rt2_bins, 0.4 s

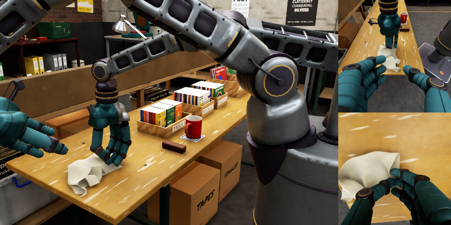R 383 628 34, 0 1 -100, 62 -79 0, 0, tips 0 -12 232, 37 0 233, 0 10 236, -37 0 232. L 172 799 202, 54 -54 -64, -71 -70 0, 56, tips 0 44 232, 37 -41 235, 0 -41 235, -37 -41 235. Camera -665 612 580, 92 -19 -33, -20 -98 1

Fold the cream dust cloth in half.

0 129 128 141 136 135 130 255 128 120 130 128 136 129 128 136 129 128 136 130 128 128 128 128 128 128 184 128 128 128 128 128 128 128 128 128 128 128 128
